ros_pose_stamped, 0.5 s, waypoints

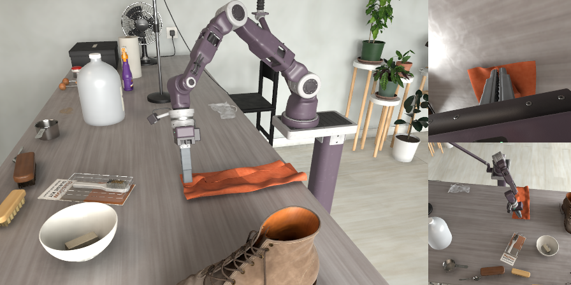R 538 201 24, 0 38 -93, 0 -93 -38, 3. Camera 631 966 510, -19 -88 -44, -98 22 0
pose: {position: {x: 0.5375, y: 0.2008, z: 0.0237}, orientation: {x: -0.982, y: 0.001, z: 0.000, w: 0.191}}
gripper: {position: 0.0030}

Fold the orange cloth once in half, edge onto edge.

pose: {position: {x: 0.5399, y: 0.1925, z: 0.0146}, orientation: {x: -0.982, y: 0.002, z: 0.001, w: 0.187}}
gripper: {position: 0.0055}
